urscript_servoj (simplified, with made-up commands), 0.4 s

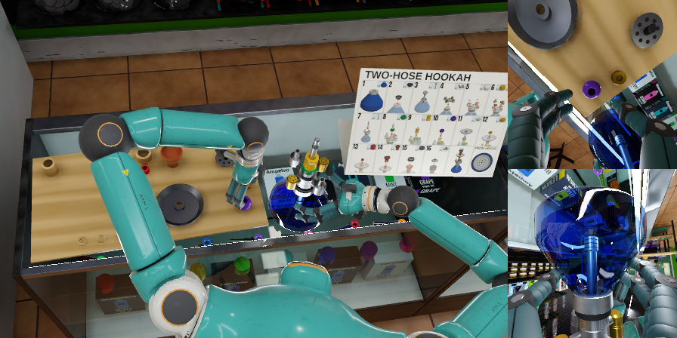R joints 62 56 -52 117 102 -36 -118, 408 32 87, 9 91 -42, -100 9 -2, 88, tips 0 -52 146, 12 60 147, -12 46 147. L joints 125 70 -108 119 -66 71 46, 378 181 89, 1 0 -100, 95 -31 1, 57, tips 0 38 146, 12 -36 147, -12 -36 147. Torso joints 486. Base. Camera -257 95 1190, 54 6 -84, 22 -97 7
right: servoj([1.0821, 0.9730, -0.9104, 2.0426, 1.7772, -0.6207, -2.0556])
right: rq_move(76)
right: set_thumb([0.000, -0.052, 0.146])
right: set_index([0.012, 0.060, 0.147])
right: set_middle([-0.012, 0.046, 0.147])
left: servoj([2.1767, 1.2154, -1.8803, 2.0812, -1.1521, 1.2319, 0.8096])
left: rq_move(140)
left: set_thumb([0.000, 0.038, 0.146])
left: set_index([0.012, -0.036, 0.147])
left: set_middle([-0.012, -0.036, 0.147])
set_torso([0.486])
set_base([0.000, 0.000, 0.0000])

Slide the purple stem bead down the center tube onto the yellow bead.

right: servoj([1.0802, 0.9656, -0.9211, 2.0356, 1.7718, -0.6284, -2.0608])
right: rq_move(106)
right: set_thumb([0.000, -0.029, 0.145])
right: set_index([0.012, 0.042, 0.149])
right: set_middle([-0.012, 0.028, 0.145])
left: servoj([2.1309, 1.2010, -1.8969, 2.1009, -1.2108, 1.1803, 0.8389])
left: rq_move(139)
left: set_thumb([0.000, 0.037, 0.146])
left: set_index([0.012, -0.037, 0.147])
set_base([0.000, 0.000, 0.0002])
